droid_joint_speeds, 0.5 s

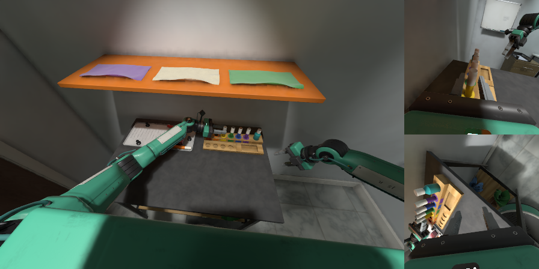R joints 42 76 -63 118 -106 48 85, 513 -342 94, 35 35 -87, -62 -61 -50, 50. L joints 44 15 -52 64 -59 51 -86, 682 -65 94, 9 -98 -17, -100 -9 0, 33. Torso joints 661. Base. Head 6 49. Camera 133 6 669, 65 7 -75, 10 -100 0

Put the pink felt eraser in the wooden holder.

[0.00, 0.00, 0.00, 0.00, 0.00, 0.00, 0.00, 0.54, -0.03, 0.18, 0.03, 0.15, 0.02, 0.03, 0.07, 0.70, 0.000, 0.000, 0.000, 0.000, 0.00, 0.00]
